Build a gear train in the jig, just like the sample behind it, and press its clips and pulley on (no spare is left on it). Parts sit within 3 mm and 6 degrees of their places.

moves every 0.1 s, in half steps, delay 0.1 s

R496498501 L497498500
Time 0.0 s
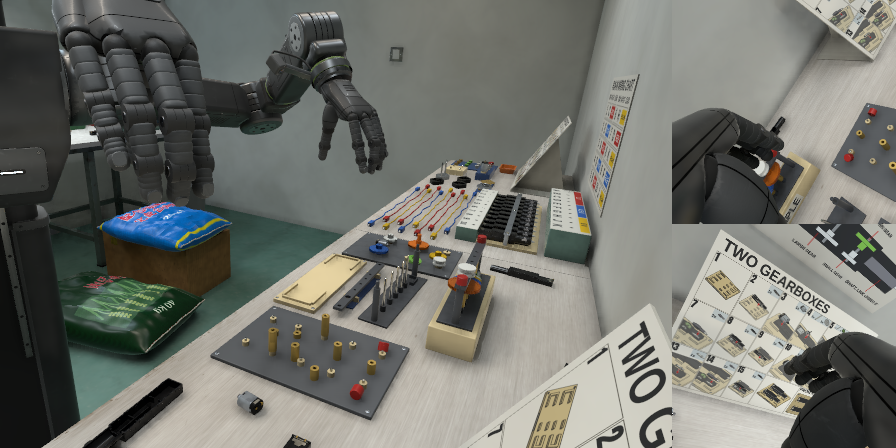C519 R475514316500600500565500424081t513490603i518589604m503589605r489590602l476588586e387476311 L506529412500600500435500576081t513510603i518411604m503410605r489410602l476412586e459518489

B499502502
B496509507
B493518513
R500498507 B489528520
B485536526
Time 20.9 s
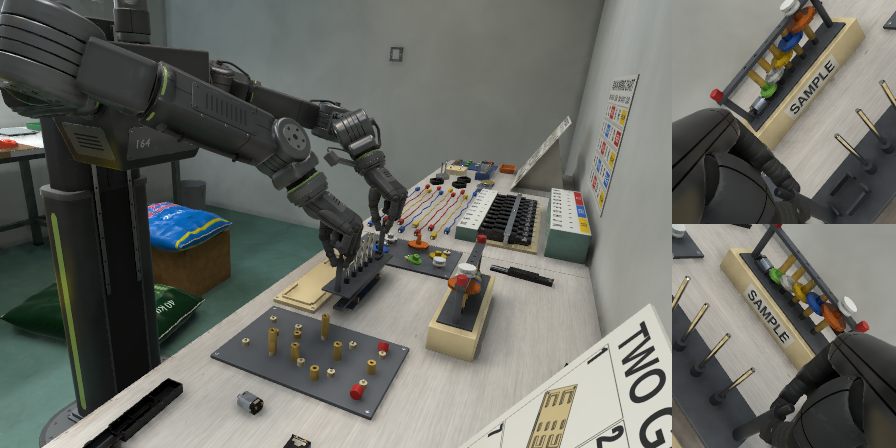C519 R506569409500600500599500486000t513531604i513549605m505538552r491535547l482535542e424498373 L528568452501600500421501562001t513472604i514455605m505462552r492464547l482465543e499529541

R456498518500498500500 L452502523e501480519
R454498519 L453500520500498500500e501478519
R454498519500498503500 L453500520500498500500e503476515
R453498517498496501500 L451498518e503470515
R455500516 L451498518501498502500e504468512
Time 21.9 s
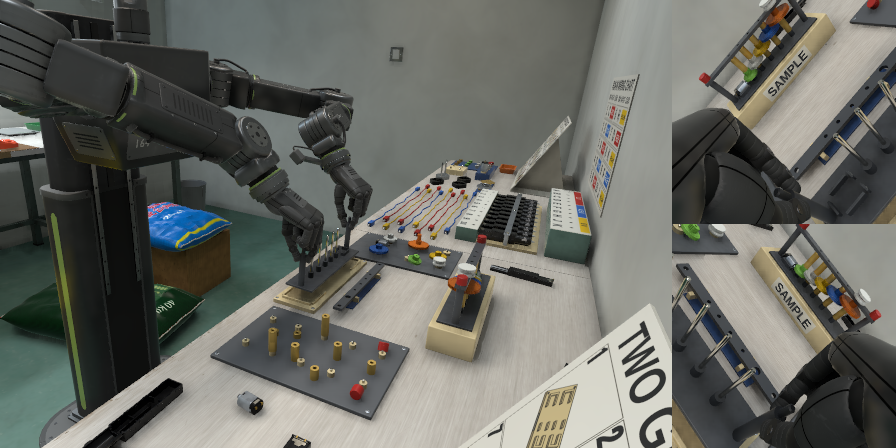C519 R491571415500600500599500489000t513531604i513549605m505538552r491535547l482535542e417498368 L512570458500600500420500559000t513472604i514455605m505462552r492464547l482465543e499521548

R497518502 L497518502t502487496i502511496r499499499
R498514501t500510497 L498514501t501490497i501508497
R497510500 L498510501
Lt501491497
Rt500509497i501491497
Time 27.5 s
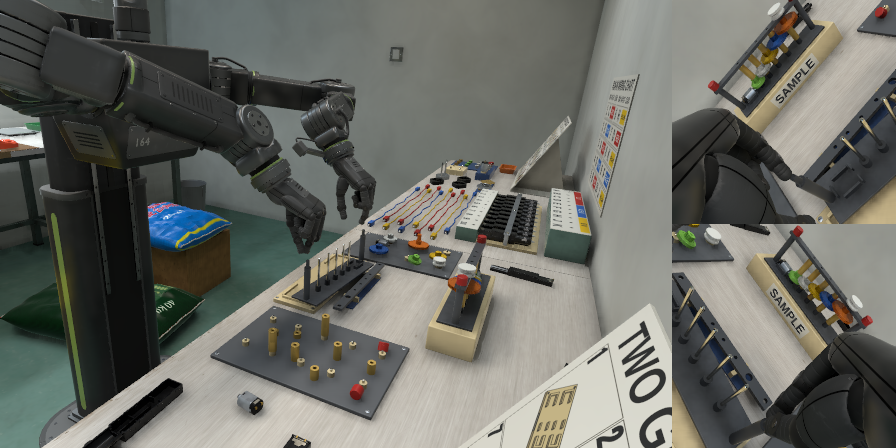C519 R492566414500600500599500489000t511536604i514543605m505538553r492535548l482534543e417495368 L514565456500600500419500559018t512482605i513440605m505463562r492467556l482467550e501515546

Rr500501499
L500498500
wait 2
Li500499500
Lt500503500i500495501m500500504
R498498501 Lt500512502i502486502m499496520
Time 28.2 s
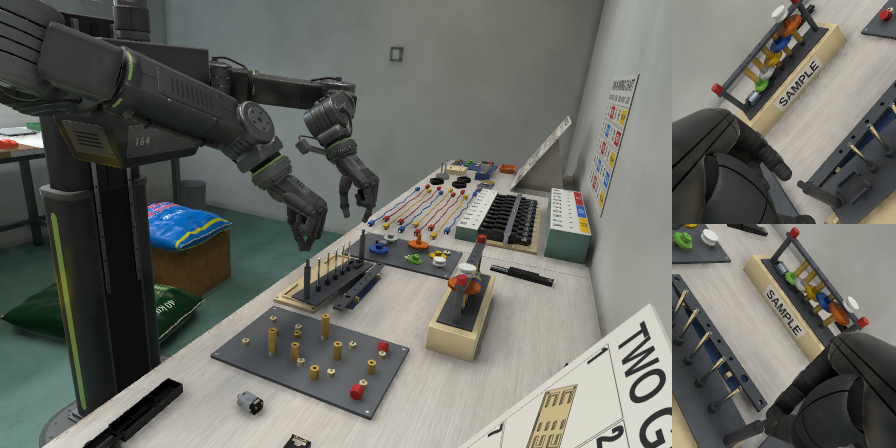C519 R493565413499600500599501489000t511536604i514543605m505538553r492536547l482535542e416495368 L515564456500600500419500559018t512482605i513440605m505463562r492467556l482467550e501514546

Lt500522501i504479501m498476537
Lt501524498i505478498m499457537
Li506485497m500452522
Lt500508498i504493498m502470506
Lm502485499
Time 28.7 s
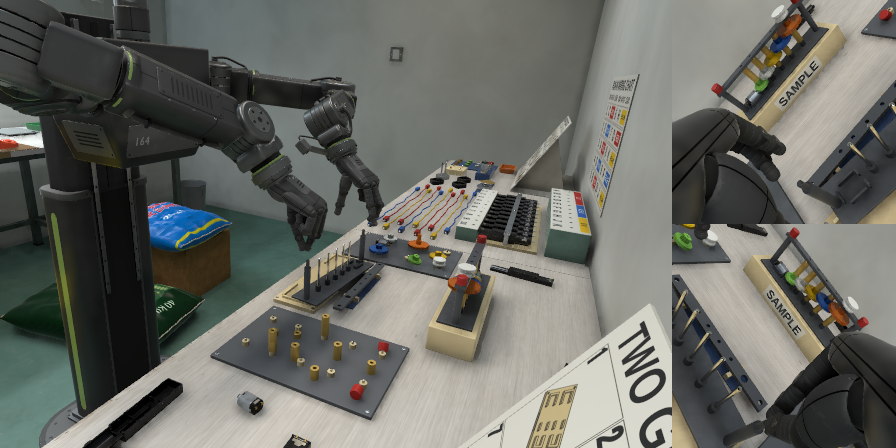C519 R493565413499600500599501489000t511536604i514543605m505538553r492536547l482535542e416495368 L515564456500600500419500559075t513507604i518413605m504425606r492467556l482467550e501514546

Lm501495499
Ri502491496
Rt502504499i501499500m500498504
Rt501486503i499518503m499498520r500500501l500500501
Rt499466502i501535501m499516543r500498503l500500502
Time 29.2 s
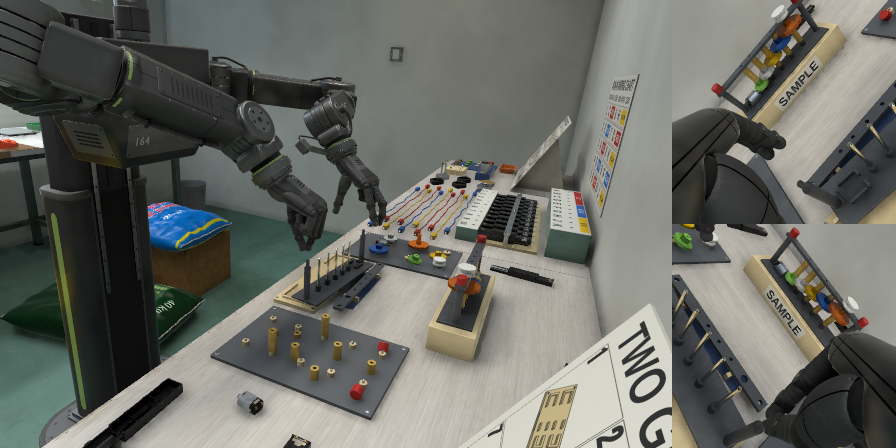C519 R493565413499600500599501489000t512536604i515545606m505536556r492536547l482535542e416495368 L515564456500600500419500559081t512510603i520411604m505411605r492467556l482467550e501514546

Rt501458500i503538499m500545546r500499504l501498503
Rt501467497i504526497m501548530r500499507l500499503
Rt501481497i502512498m501534510l500499505
Ri503508498m500516500l500499504
Rm500509500
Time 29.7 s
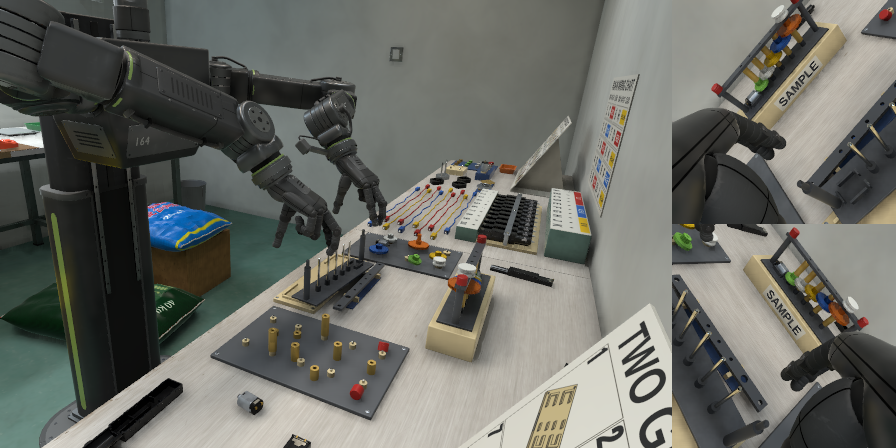C519 R493565413499600500599501489079t513492604i517584606m505583606r492534554l482533548e416495368 L515564456500600500419500559081t512510603i520411604m505411605r492467556l482467550e501514546

hold
Rt500499500l500500501
hold
hold
R500502500t500509502i500496501m500496500 L502500499t500497501i500504501m500504500
R502504499500502500500t500512502i500491501m500491500 L505502496500502500500t500491501i500509501m500510500
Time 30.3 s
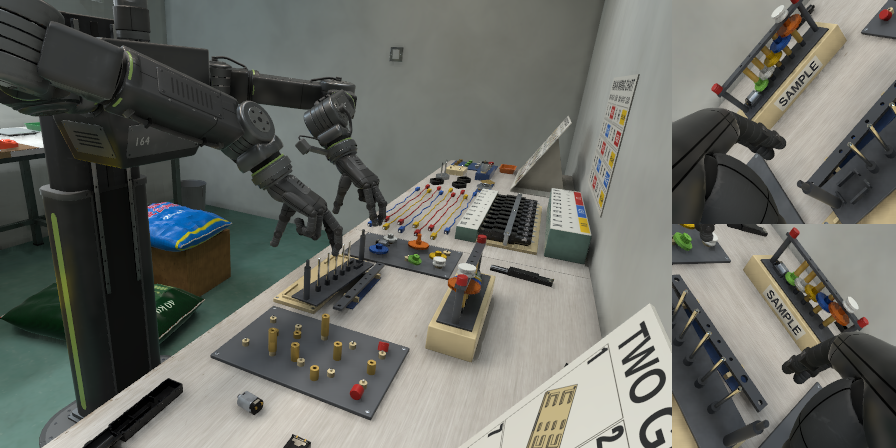C519 R493565413499600500599501489081t513489603i520588605m505590606r492534555l482533550e416495368 L515564456500600500419500559081t512510603i520411604m505411605r492467556l482467550e501514546

R505510496500504500500t500512501i500488501m500489500 L511508492500504500500t500489501i500513501m500512500
R506516495499506498500t500511500i500492499m500489500 L516512488500506500500t500488500i500511500m500512500
R506522495t500509500i500492499m500489500 L516518488t500489500i500510500m500512500
R503528498t500510500i500491500m500488500 L515522489500504500500t500489500i500510500m500512500
R500530500t500511500i500489500m500488500 L510528493t500487500i500511500m500512500
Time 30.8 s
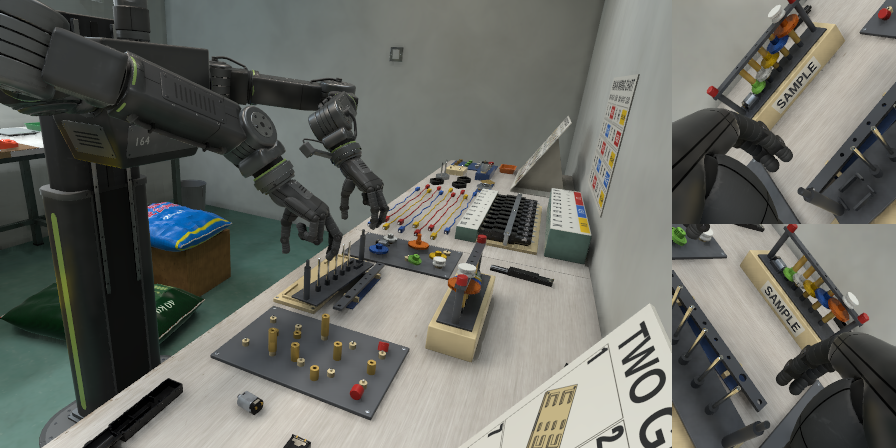C519 R494567413500600500599500486056t513506605i520574605m505575606r492534555l482533550e417496369 L517566454500600500421500561056t512496605i520427606m505427605r492467556l482467550e501515544

R498530501t500502500i500496500m500495500 L505532496t500498500i500499500m500501500
R497530500t500504499i500498499m500497499l501500499 L502536499t501493499i500502499m500503499r500500499l500500499
R497530500t500500499i500497500m500497500l501500500 L498534501t500498500i500505500m500503500r499500500l500501500
R497524500t500504500i500495500m500496500 L498528501t500496500i500505500
R498518501t500499500i501500500m501500500 L498520501t500501500i500501500m500499500l500500501
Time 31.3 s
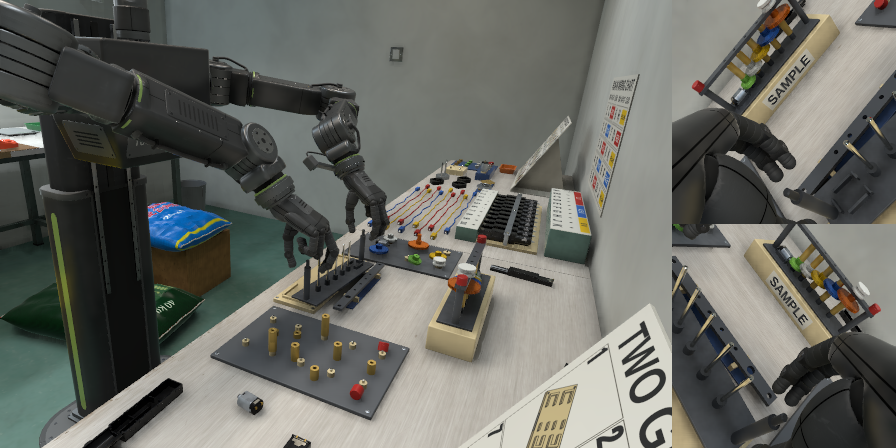C519 R494573412500600499599500486038t513515604i520565605m505564605r492534555l482533550e419500369 L519572453500600500421500561036t513484604i520435605m505436605r492467555l482467549e501518543

R498510501t500506499i500498499m500498499 Lt500494499i500502499m500502499r500499499l500499500
Rt500502500i500498500m500499500 Lt500498500i500502500m500501500r500499500
Rt500502500i500498500m500498500 Lt500497500i500503500m500502500
Rt500505499i500497500m500497499r500500499l500500499 L498500501t500494499i499504500m500504500r500500498l500500498
Rt500500501i500499500m500499500r500499501l499500500 Lt500501500i500499500m500500501r500501500l500501500
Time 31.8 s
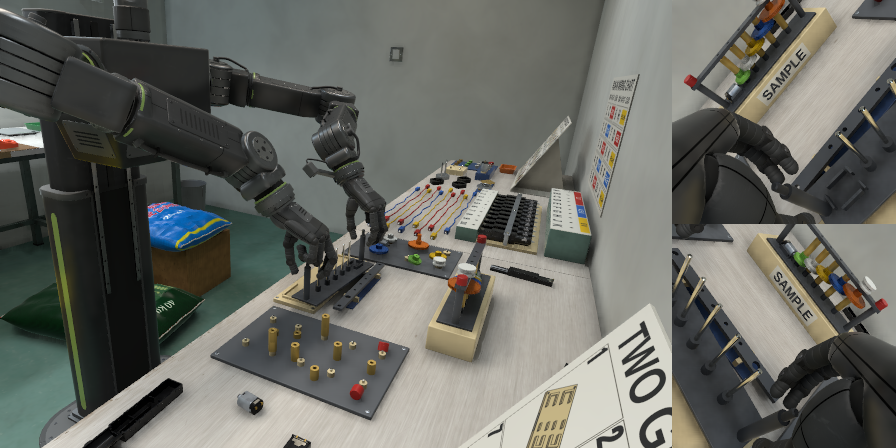C519 R494576412500600499599500486031t513518604i520561605m505561605r492534555l483533550e419501369 L519575453500600500421500561029t513481604i520440605m505439605r491466555l482467550e501520543

Rt500499500 Li500499500r500500501
Rm500501501r500500501l500500501 Lm500498500l500500501
R497498500t500499500
R496498498t500503500i500498500m500497500 Lt500498500i500503500m500504500
Rt500505500i500496500m500495500 Lt500495500i500505500m500505500
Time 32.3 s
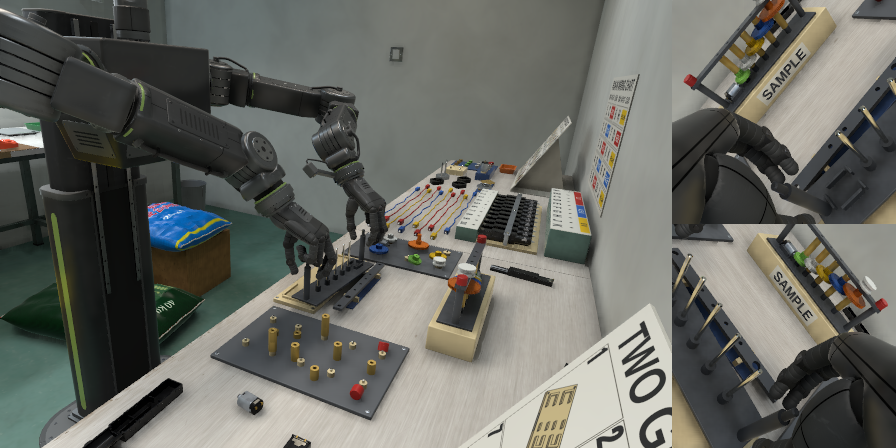C519 R494576412500600499599500486030t513518604i520560605m505560605r492534556l482533550e419501369 L519575453500600500421500561030t513482604i520440605m505439605r491466556l482467550e500520543

R496498498i500496500m500495500 Li500505500m500505500
Rt500504500i500496500m500495500 Lt500496500i500505500m500505500
Rt500504500i500496500m500495500 Lt500497500i500505500m500505500
Ri500496500m500495500 Lt500497500i500505500m500505500
Rt500503500i500496500m500495500 Lt500497500i500505500m500505500
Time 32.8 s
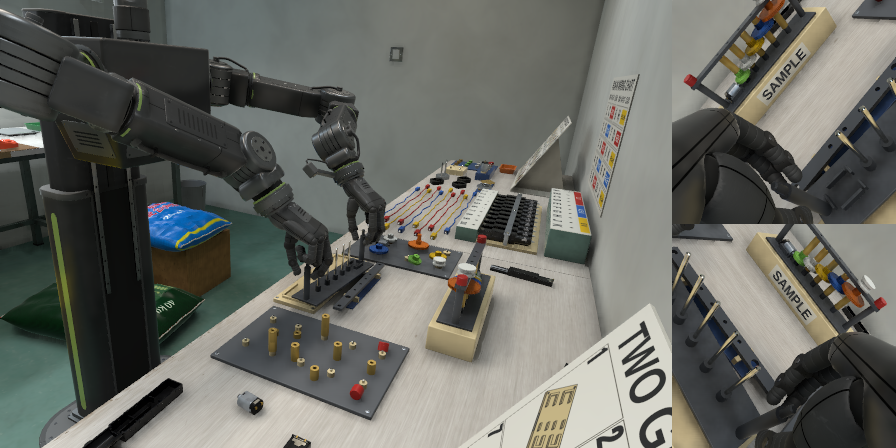C519 R494575412500600500599500486016t513525604i520554605m505553605r492534556l482533550e419501368 L519575453500600500421500561016t513476604i520448605m505447605r491466556l482467550e501520543

Rt500504500i500495500m500495500 Lt500496500i500505500m500505500
Rt500504500i500495500m500495500 Lt500496500i500505500m500505500
Rt500504500i500495500m500495500 Lt500496500i500506500m500505500
Rt500504500i500495500m500494500 Lt500496500i500506500m500505500
Rt500502499i500499499m500499499 Lt500497499i499502499m500502499r500500499
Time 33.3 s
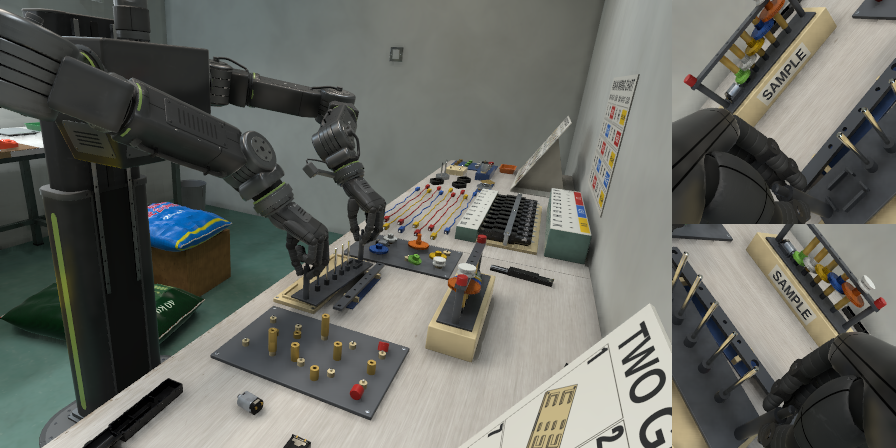C519 R494575412500600500599500486006t513529605i520548606m505546606r492534556l482533550e419501368 L519575453500600500421500561005t513472605i520454606m505454606r491466556l482467550e500520543

Rt500507498i499497499m500498498r500500498l500500498 Lt501492497i499503498m500503497r500500498l500500498
Rt501509496i499497498m500498497l501500498 Lt501490497r500500497l501500498
Rt501508497r500500497 Lt501489497i499505498m500505498
Rt501509497i499495498m499496498l501500498 L497498502t501491497r500500498l501500498
Rt501508498r500500498 Lm499506498r500500498
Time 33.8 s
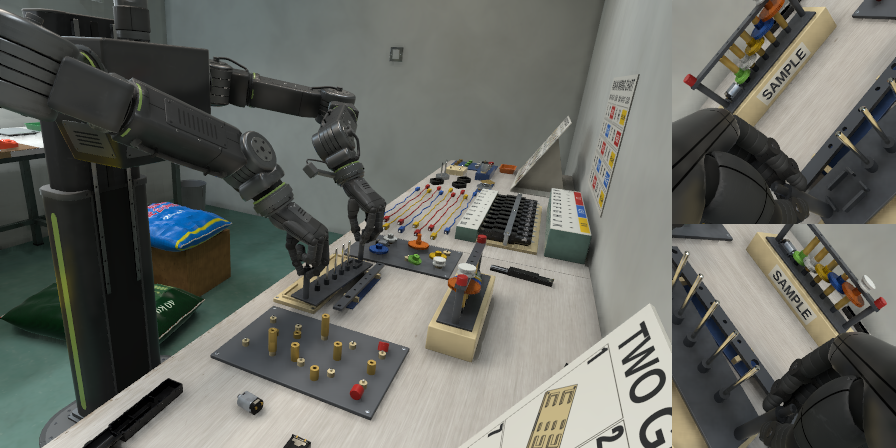C519 R494575412500600499599500486004t513530604i520548605m506545605r492534553l483533548e419501368 L519575453500600500421500561003t513470604i520455606m506454605r491466553l482467548e500520543

Rr500500498l500500498 Lr500500498l500500498
hold
Rm500498500r500500498l500500498 Lr500500498l500500498
hold
Ri499494498r500500498l500501498
R498498501 Lr500499498l500499499
R498496501r500501498 L500496500
R497492502 L498492501
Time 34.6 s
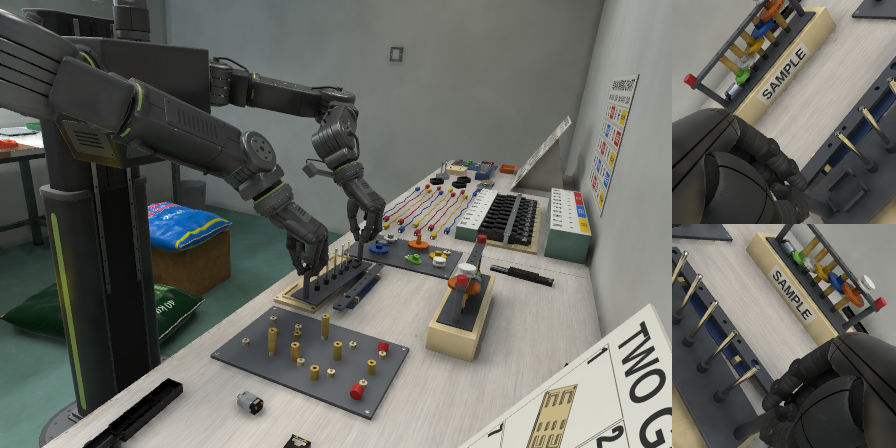C519 R494575412500600500599500486002t513531604i521548605m505543605r492534549l482534544e419501368 L519575453500600500421500561003t513471604i520455605m505455605r492466549l482466544e500520543

R497490502 L497490502
R495490504500498500500 L492490506500498500500r500499499l500499499
R492494506500496500500i498494498r499501499l500501499 L487492509500496500500
R490496507500494500500 L482494513500494500500
R490498510500494500500 L479496515500494500500e500494507
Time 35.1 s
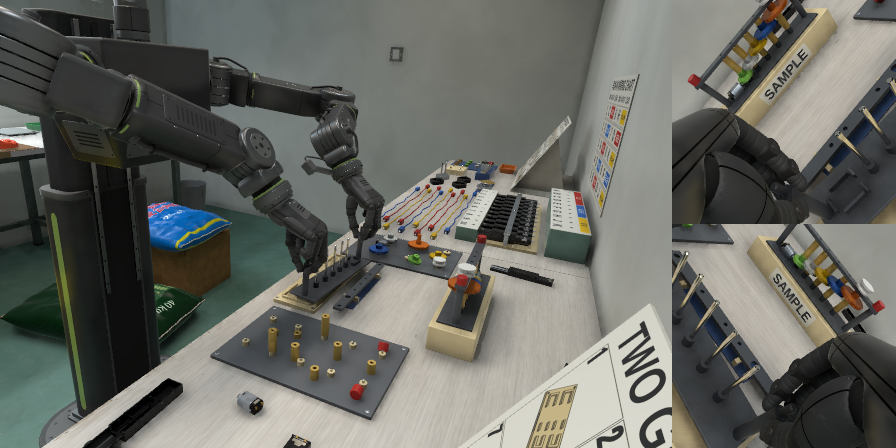C519 R493574412500600499599500487002t513531604i520548605m505543605r492535548l482534543e418500368 L518574454500600500420500561003t513471604i520455605m505455605r492465548l482465543e500519544

R488498511500494500500e500496500 L479496518500494500500
R488498511500492500500e501494502 L479498518500492500500
R489498513500492500500 L480498517500492500500
R489500513500492500500 L479500515502492499500
L482500513
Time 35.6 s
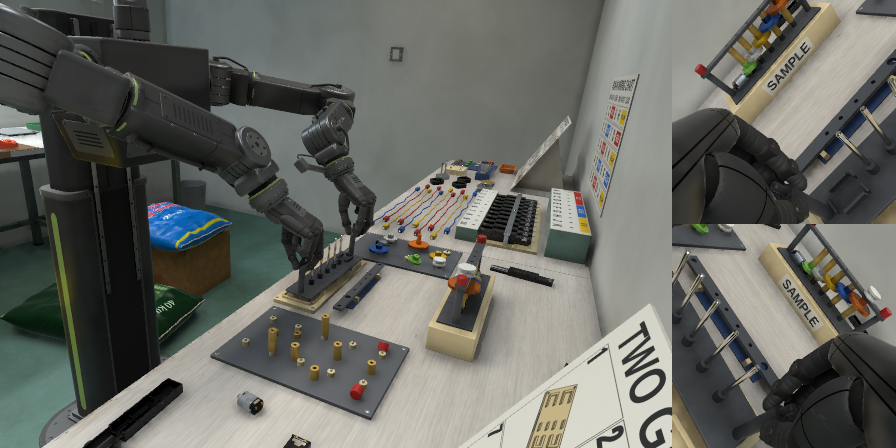C519 R491574414500600499600500492002t513531604i520548605m505543605r491535547l482535543e418500368 L514574457500600500418500557003t513470604i520455605m505455605r492464547l482465543e500518546

R493500508500496500500 L484502512500496500500
R495502506 L489502508
L492504506500498500500
R497502502
hold
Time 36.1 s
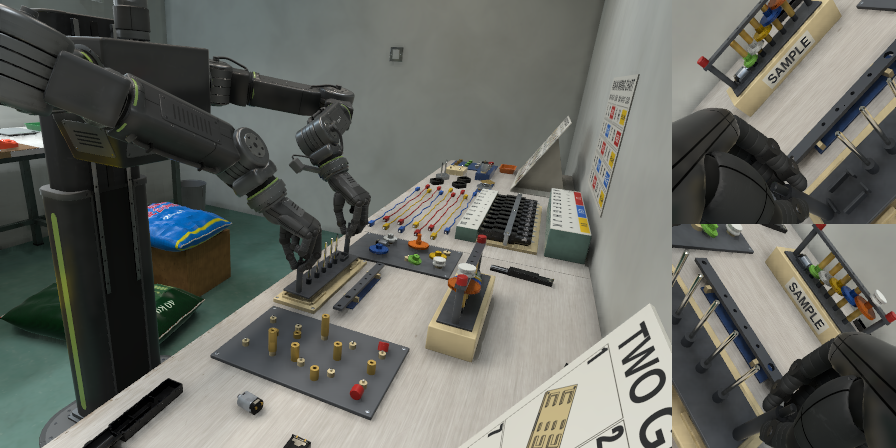C519 R491575416500600499600500494002t513531604i520548605m505543605r491535547l482535543e418500368 L512574459500600500416500555003t513470604i520455605m505455605r492464548l482465543e500519547

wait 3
R499500498 L499498498
R500502497 L499500498
L498502497
R499502498
R497502500i498493498m501499500r500501499 L499502498
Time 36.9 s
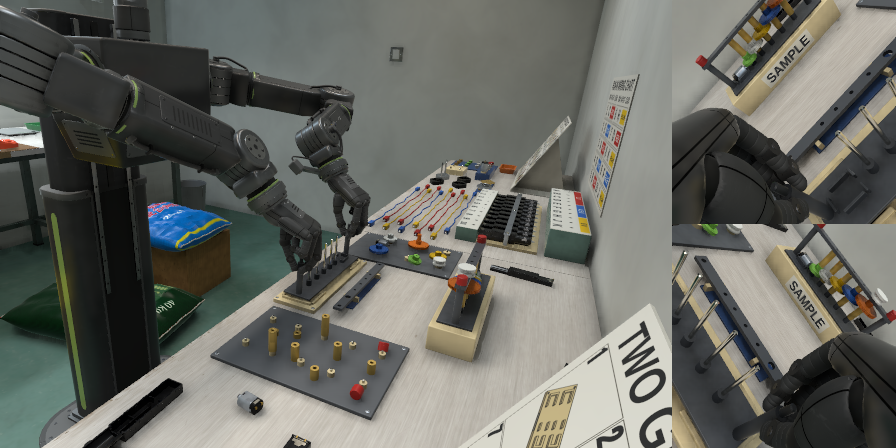C519 R491575415500600499600500494002t513531604i520548605m505543605r491535547l482535543e418500368 L512575459500600501416500554003t513470604i520455605m505455605r492464547l482465543e500519546

R498502501 L499502498
R498502501 L497504500t501494499m500503499
R498502501 L497504500l500500501
R498504501 L498504501t501493498m500503498r500500501
R497504500 Li499504499l501501501
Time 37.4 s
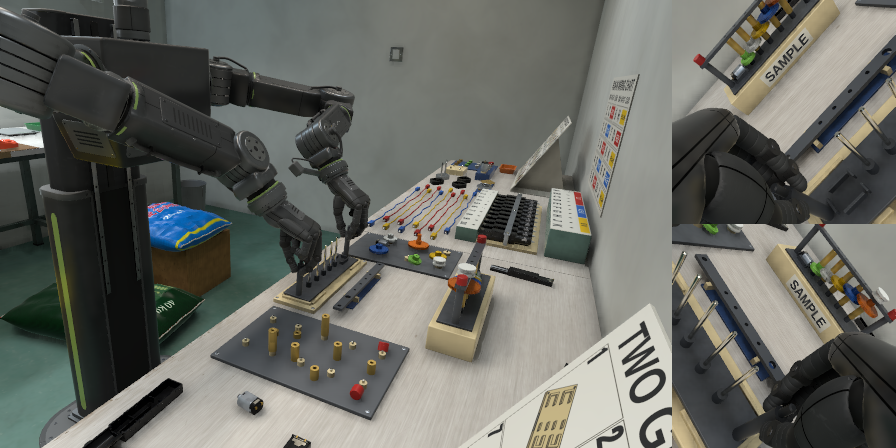C519 R491576415500600499600500494003t513530604i519548606m506543605r491536547l482535543e418501368 L512576458500600501416500554003t513471605i520455605m505455606r492464548l482465543e500519546

R497504500t500505499i499494498m500501500r500500501 L498504501t501492498m500504498
R497504500t500506498l500500501 Lt501492498i499505498
R498498501t501507498i499493497m500499499 L498498501r500500499
hold
Li498505498l500499499
Rl500500499
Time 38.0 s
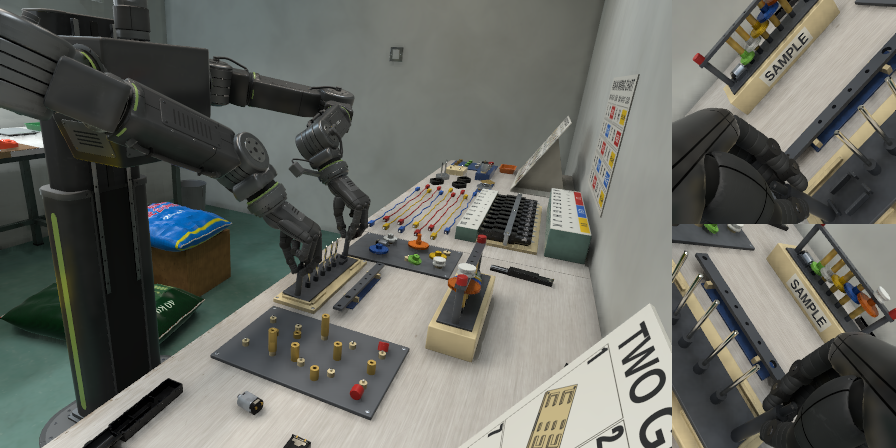C519 R491576415500600500600500494003t513531604i520548605m506544605r492536548l482535544e418501368 L512576459500600501416500554003t513470604i521455605m505455606r492465548l482466544e500520546

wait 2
R500498500 L500498500
R502498499 L502498499
Rt501508498r500500499
R502498499 L502498499t502491497m500505497r500499500
R502498499 Lr500499499
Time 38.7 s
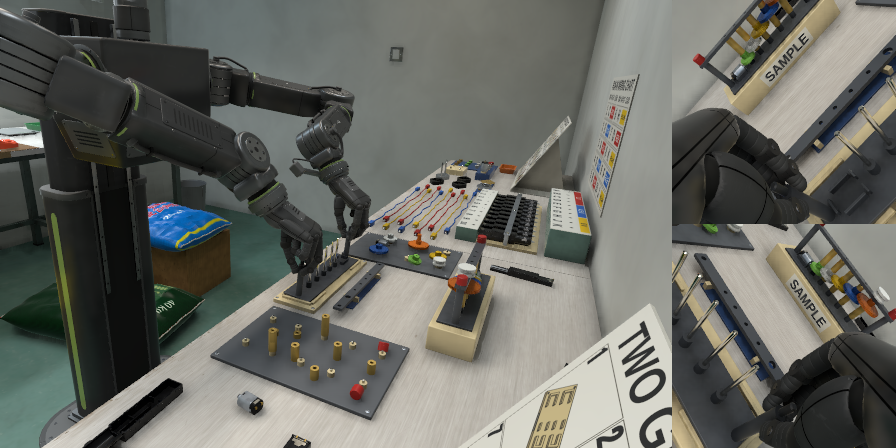C519 R491576415500600499600500494003t513531604i520548605m506544605r492536547l481535543e418501368 L512576458500600501416500554003t513471604i520455605m505455606r492465548l482465543e500520546

hold
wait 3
R496500501
L498500501
R496502501 L497500502
Rt501506498i499494498m500499500 L497502502t501493498i499504499m500503499
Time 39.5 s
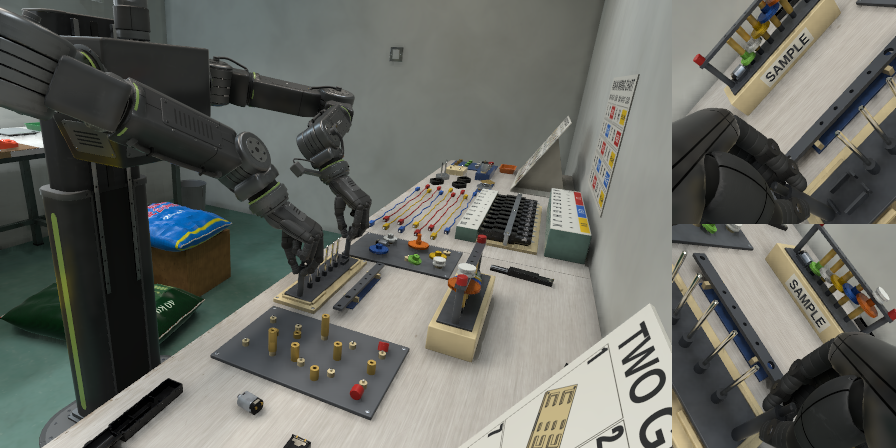C519 R491576415500600500600500494003t513531604i520548605m506544605r492536547l481535543e418501368 L513576458500600501416500554003t513471604i520455605m506455605r492464547l482465543e500520546

Rt500502499i500498499m500499500 Lt500498500i500501500m500501500
R498500501t500499500i500501500m500501500 Lt500501500i500499500m500499500
Rt500499500m500502500 Lt500501500
Rt500498500i499502500m500503500 Lt500502500i500498500m500498500
Rt500497500i499502500m500503500 Lt500502500i500497500m500497500
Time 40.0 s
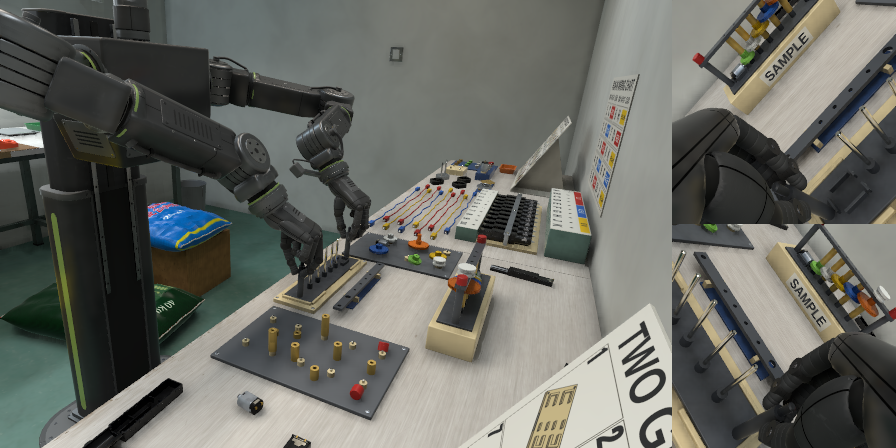C519 R491576415500600499600500494005t513529604i521549606m506545605r492536547l481535543e418501368 L512576458500600501416500554006t513472605i520454606m506454605r492464547l482465543e500520546

Rt500495500i500506500m500508500r500499501l500500501 Lt500505500i500493500m500492500r500501501l500501501
Rt500490500i500510500m500513500r500500503l501498502 Lt500512499i500487499m500488499l500500502
Rm500512500r500499503l500499503 Lt500512499m500489500r500502505l500502504
Rr500499506 Lt500506500r500501504l500501502
Rl500500505 Lt500499500i500497500l501502503
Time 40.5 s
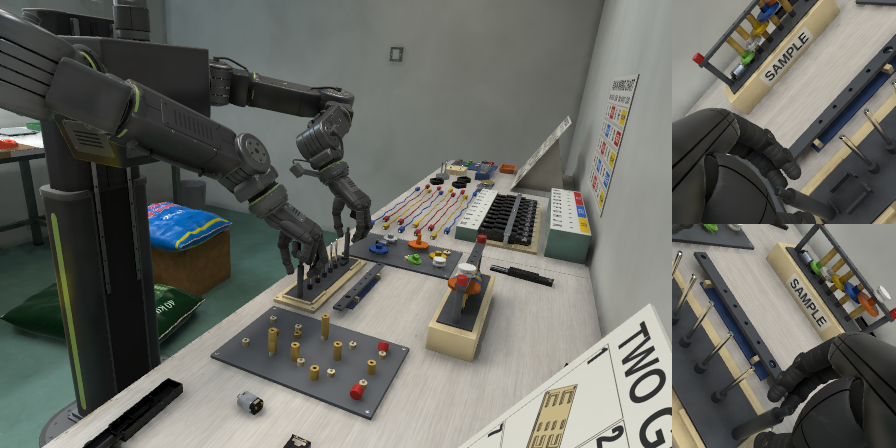C519 R491576415500600499600500494025t513521605i520559606m506557605r492535549l482533545e418501368 L512576458500600501416500554028t513483604i520442605m506442605r492465549l482466545e500520546

Rr500499504 Lr500500502l501501503
Rr500500502
Lr500500502
Rr500500501l501500501 Ll500500501
Lr500500502
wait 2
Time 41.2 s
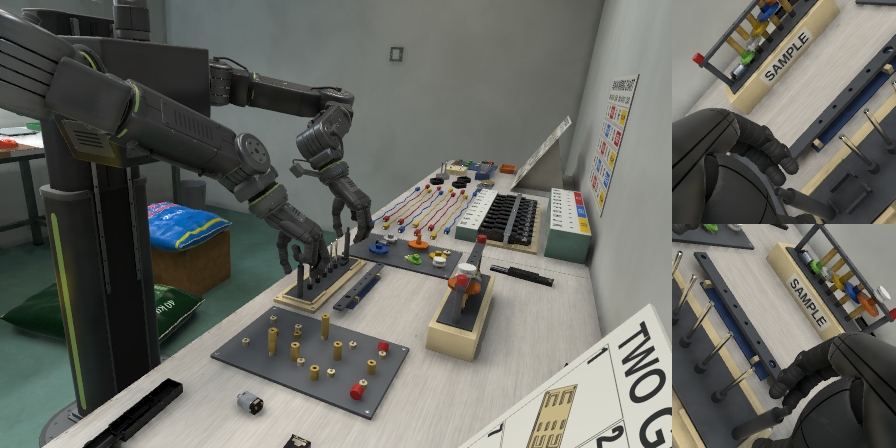C519 R491576415500600499600500494030t513518604i520560606m506560605r492534556l482533550e418501368 L512576458500600501416500554030t513482604i520440605m506439605r492466554l482468550e500520546

R498496501 L497496500
R498494501 L496492501
R497490502 L496484501
R497484502 L496478501
R497476502 L496468501
R497470500 L497462502
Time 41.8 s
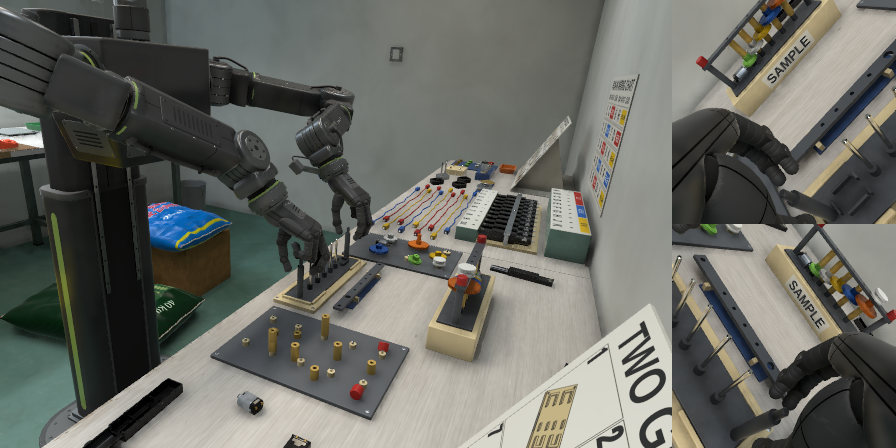C519 R491575415500600499600500494030t513518604i520560606m506560605r492534556l482533550e418500368 L512574458500600500416500554030t513482604i520440605m506439605r492466555l482468550e500519546

R497464500 L502456506e502466503
R499460498 L508458511500498500500t500503500i500497500m500497500e503452508
R501460494 L517464520500496500500t500509500i500491500m500491500
R500466490500502500500 L525478531500494500500t500510500i500491500m500491500
R500472480500504500500 L535488541500494500500i500493500
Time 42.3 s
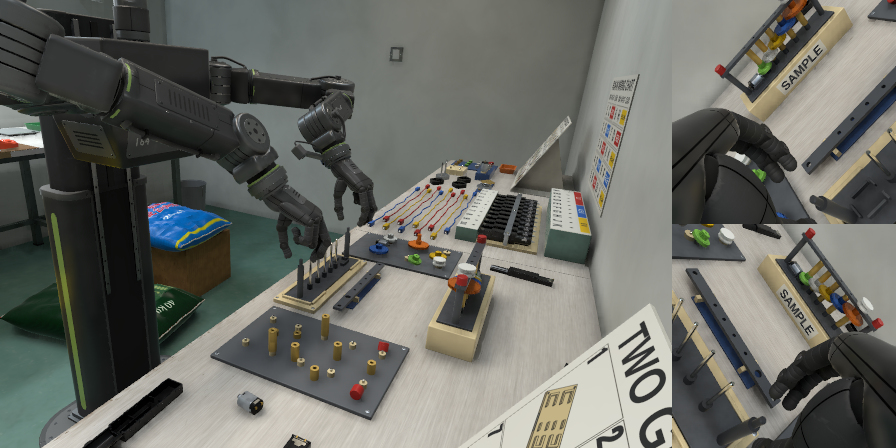C519 R491568414500600500600500494030t513518604i520560606m506560605r492534556l482533550e416497368 L514567460500600500416500554040t513487604i520434605m506434605r492466555l482468550e500513548

R500482473500506500500 L541498549500492500500
R501492464500508500500 L544504552500492500500
R501500457500508500500 L544508552500490500500
R503504453500508500500 L545508554500490500500
R502506452500510500500e487500492 L544510557500490500500
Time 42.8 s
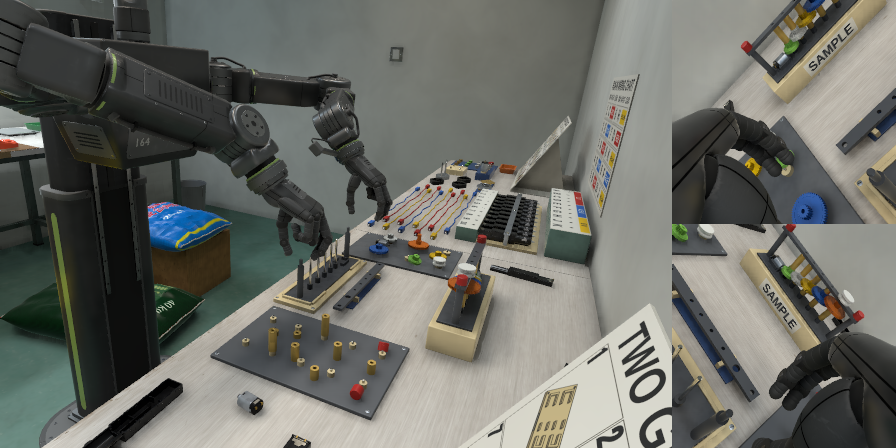C519 R492566408500600500599500490030t513518604i520560606m506560605r492534556l482533550e413495366 L522567469500600500413500549050t513492604i520429605m506430605r492466555l482468550e498512556

R504506452500510500500 L544510557500492500500
R503506453500510500500 L543512555500492500500
R503506453500510500500 L538518549502492499500
R503504453500510500500 L534524540
R502504452499510498500 L525536527500494497500
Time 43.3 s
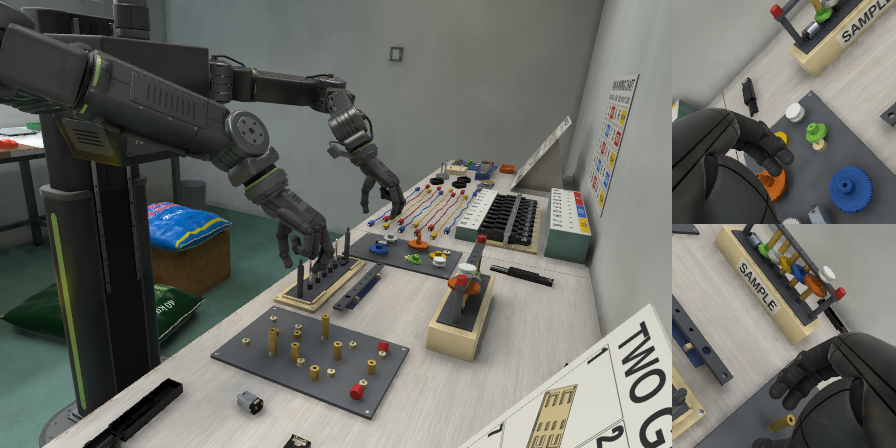C519 R493567399500600500599500484030t513518604i520560606m506560605r492534556l482533550e410496365 L530570480500600500410500544050t513492604i520429605m506430605r492466555l482468550e495512563

R503504450499508498500 L516548518
R502506452499508498500 L507556510500498500500
R503504453500508500500 L504560505
R502504459500508500500 L501558502
R503502463500508500500 L498554501e505518486
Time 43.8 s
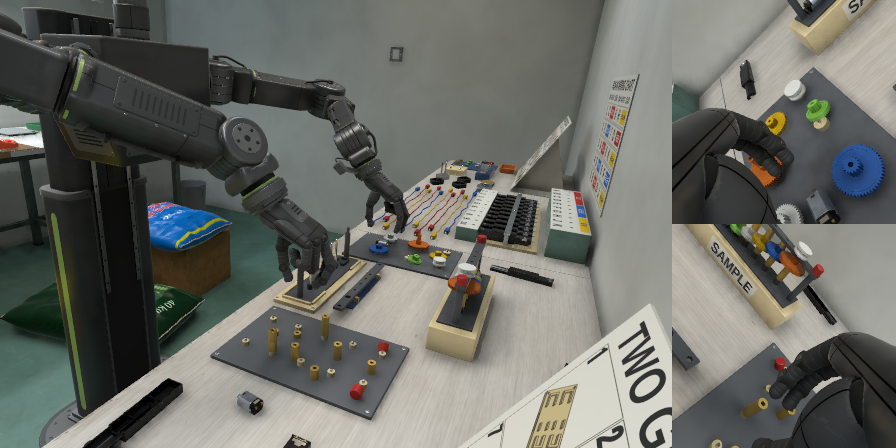C519 R494568390500600500598500478030t513518604i520560606m506560605r492534556l482533550e407497364 L533579482500600501409500542050t513492604i520429605m506430605r492466555l482468550e494516564

R500502470e497500500 L497544500
R501500474500506500500 L497536500
R500498483 L497524500
R499498488 L498516501
hold
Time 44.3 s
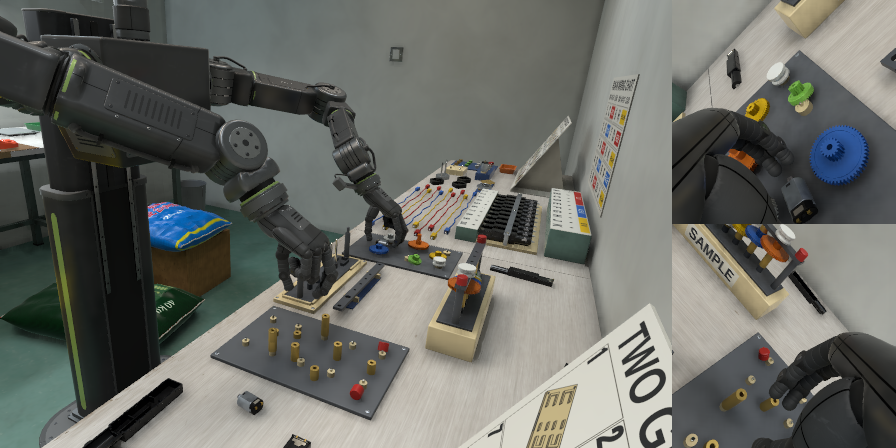C519 R494569384500600500597500474030t513518604i520560606m506560605r492534556l482533550e406497363 L533587482500600501409500542050t513492604i520429605m506430605r492466555l482468550e494519563

hold
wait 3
Lt500496500i500503500m500503500
Lt500494500i500506500m500505500
Lm500505500
Lt500495500i500505500m500505500
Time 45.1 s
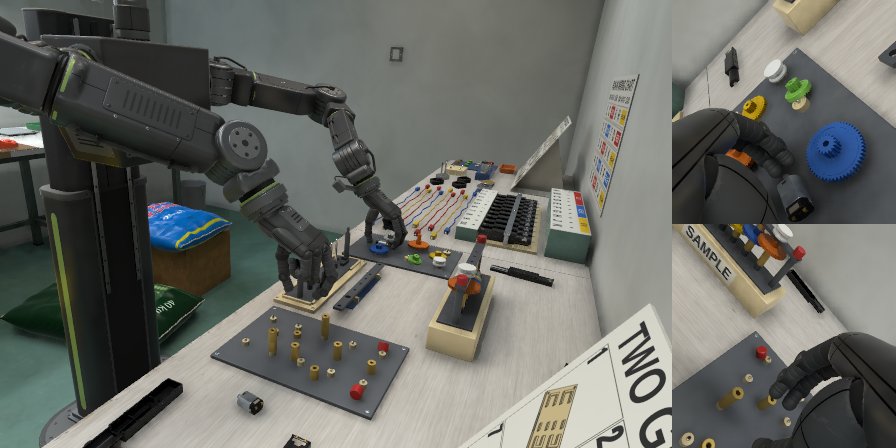C519 R494569384500600500597500474030t513518604i520560606m506560605r492534556l482533550e406497363 L533588482500600501409500542045t513489604i520432605m506432605r492466555l482468550e494519562

Lt500496500i500505500m500505500
Lt499496500m500505500
L497500502t499497500i500505500m500505500
Lt500496500i500504500m500506500
Lt500496500i500504500m500506500
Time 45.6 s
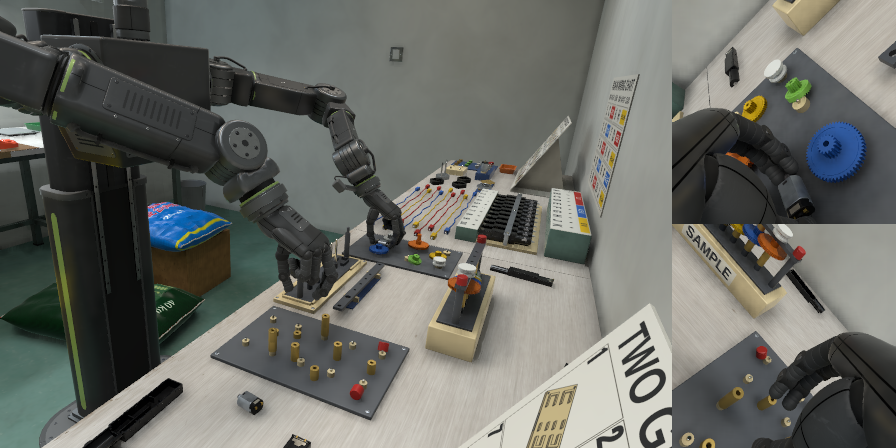C519 R494569384500600500597500474030t513518604i520560606m506560605r492534556l482533550e406497363 L533588482500600501409500542031t512483604i520439605m506440605r492466555l482468550e494519562

L497498500t500501500i499500500m500506500
Lm500506500
Lt500498500i500501500m500501499
Lt501491499i500504500m500501499r500500499
Lr500500497l500500498
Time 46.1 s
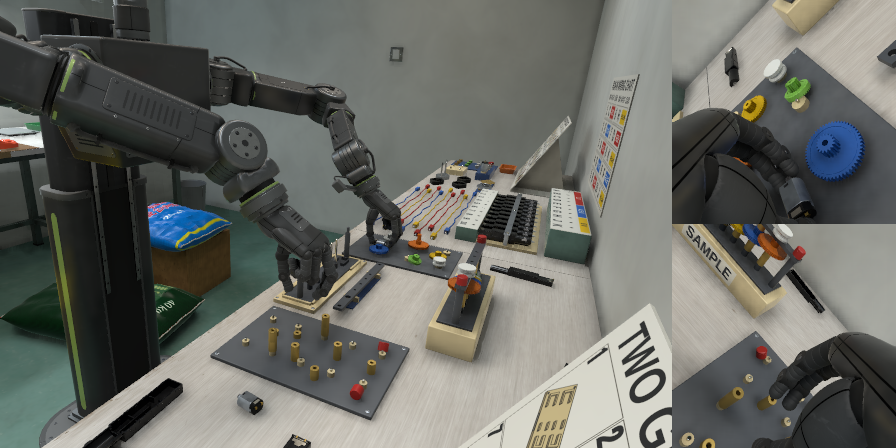C519 R494569384500600500597500474030t513518604i520560606m506560605r492534556l482533550e406497363 L533588482500600501409500542028t512484605i520441605m506447606r492466555l482468550e494519562

Lm499502499
Lm499505498
Lt500495499r500500498l500499498
hold
L498496501
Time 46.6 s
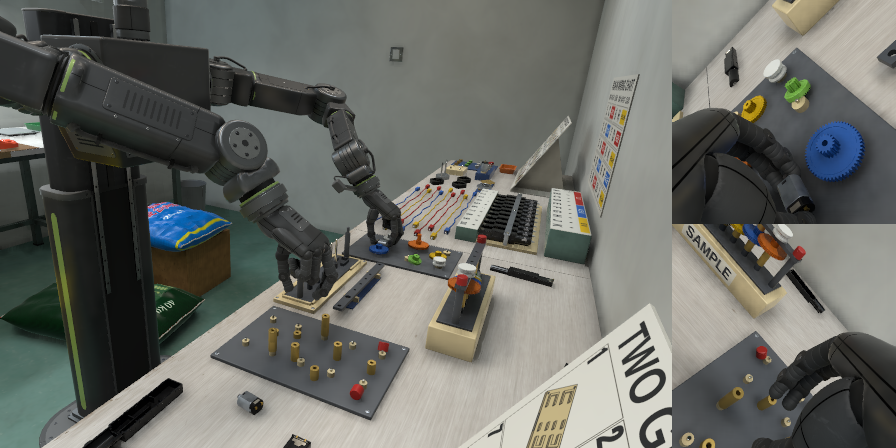C519 R494569384500600500597500474030t513518604i520560606m506560605r492534556l482533550e406497363 L533588482500600501409500542024t513480604i520443605m505445605r492466552l482467547e494519562

L497492502t499494499r499499499l500499499
L497486502l500499499
L495482504r500499499
L494482505500504500500l500500499
L494484505500508500500r500500499
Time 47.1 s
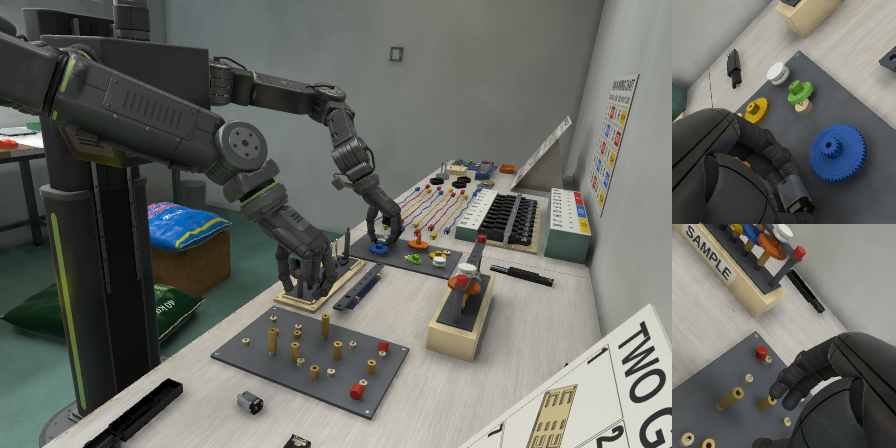C519 R494569384500600500597500474030t513518604i520560606m506560605r492534556l482533550e406497363 L532586483500600501409500542024t513481604i520444605m505445605r492465550l482466545e494519563

L491488504500514500500
L490492503499520498500
L488494504500524500500t500493498i499502499
L488496507500528500500r500499499
L484496509500532500500l500500499
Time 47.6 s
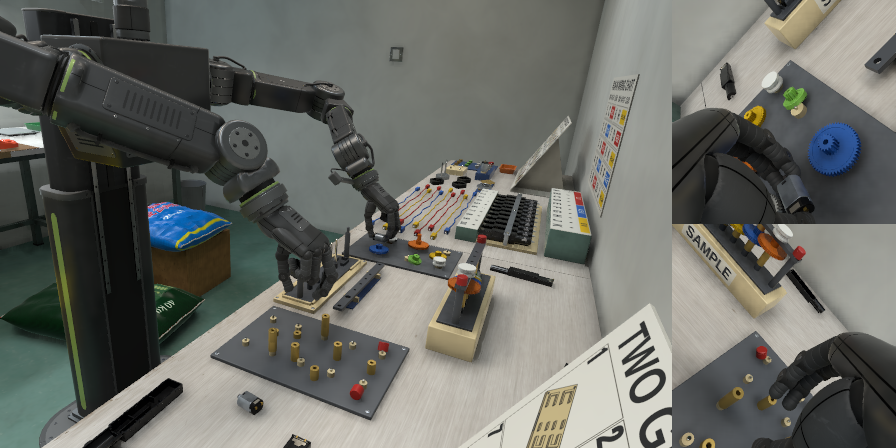C519 R494569384500600500597500474030t513518604i520560606m506560605r492534556l482533550e406497363 L531584483500600500415500552023t513480604i520444605m505445605r491465549l482466545e493517566

L484498512500536500500
L482498513500538500500
L483496510498538501500
L484496509498538501500
L488496507500538500500
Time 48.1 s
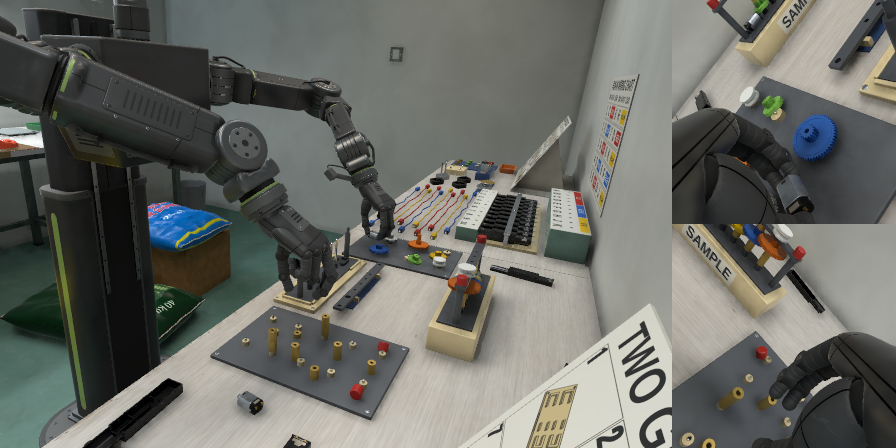C519 R494569384500600500597500474030t513518604i520560606m506560605r492534556l482533550e406497363 L528584485500600501429500571023t513480604i519444605m505445605r492464548l482466544e491516570

L490498507500536500500
L494498505500536500500
L494498505500536500500t499493499m501505498
L495498504499538498500e503484498
L495498504499538498500
